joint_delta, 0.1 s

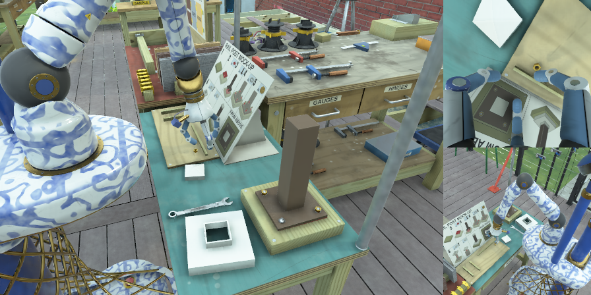R joints -23 43 9 123 -59 18 -4, 419 167 815, 16 -9 -98, -1 100 -9, 64, tips 0 -39 142, 35 20 141, -35 20 141. Torso joints 581. Base. Camera 224 -611 1349, 25 78 -57, 95 -31 -2

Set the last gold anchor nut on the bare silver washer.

R481499482498500499515500t500500500i500500500m500500500 B500500500
